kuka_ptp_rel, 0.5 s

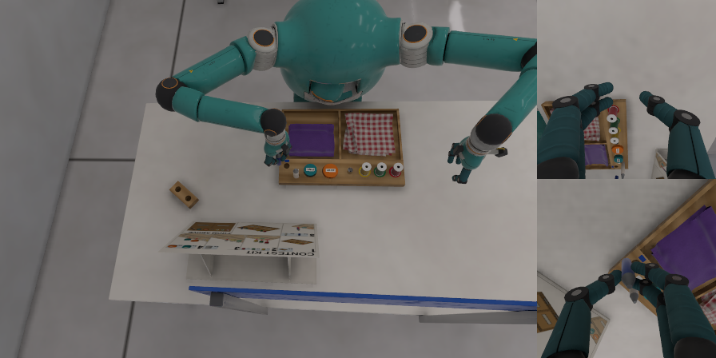R joints 118 79 -75 131 -76 87 119, 388 -179 103, 0 -1 -100, -77 64 0, 7, tips 0 -13 145, 12 14 147, -12 8 147. L joints 118 97 -72 111 -71 97 38, 451 341 174, 0 0 -100, 100 -8 0, 36, tips 0 27 146, 12 -26 147, -12 -27 146. Torso joints 370. Base. Camera 884 -85 1216, -35 -10 -93, -5 99 -9

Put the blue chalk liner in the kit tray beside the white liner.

R: PTP_REL {A1 -1.09, A2 -4.60, A3 -1.00, A4 0.18, A5 -2.86, A6 -1.30, A7 4.32}
R: GRIP(0.0)
L: PTP_REL {A1 -0.02, A2 0.04, A3 0.00, A4 -0.01, A5 0.00, A6 -0.02, A7 -0.06}
L: GRIP(36.5)
